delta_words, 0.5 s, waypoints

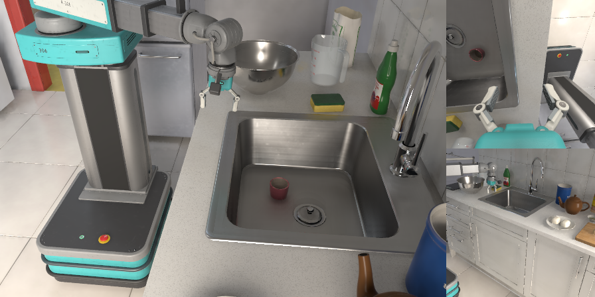R -15 511 911, -8 100 -1, -99 -8 10, 69. Camera 1537, 0 57 82, 100 1 0

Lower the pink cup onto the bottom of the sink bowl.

done
